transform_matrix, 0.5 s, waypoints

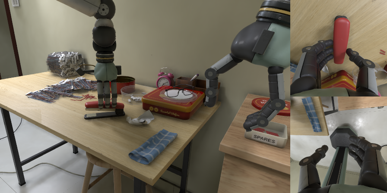R 458 -123 182, -11 24 -96, -2 -97 -24, 56, tips 0 -38 145, 23 36 146, 0 36 147, -23 36 146. L 578 310 58, -1 0 -100, 66 75 0, 33, tips 0 29 145, 23 -23 147, 0 -22 147, -23 -21 147. Camera 106 -171 314, 79 52 -33, 56 -83 2
right matrix: 0.993 -0.020 -0.114 0.458 0.009 -0.970 0.245 -0.123 -0.115 -0.244 -0.963 0.182; gripper: 0.056; thumb: 0.000 -0.038 0.145; index: 0.023 0.036 0.146; middle: 0.000 0.036 0.147; ring: -0.023 0.036 0.146
left matrix: -0.754 0.657 -0.007 0.578 0.657 0.754 0.005 0.310 0.008 -0.001 -1.000 0.058; gripper: 0.033; thumb: 0.000 0.029 0.145; index: 0.023 -0.023 0.147; middle: 0.000 -0.022 0.147; ring: -0.023 -0.021 0.147

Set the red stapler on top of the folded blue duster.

right matrix: 0.993 -0.020 -0.114 0.459 0.009 -0.969 0.245 -0.122 -0.115 -0.244 -0.963 0.182; gripper: 0.057
left matrix: -0.762 0.647 -0.008 0.578 0.647 0.762 0.007 0.311 0.011 0.000 -1.000 0.058; gripper: 0.015; thumb: 0.000 0.002 0.135; index: 0.023 -0.007 0.142; middle: 0.000 -0.009 0.142; ring: -0.023 -0.007 0.142
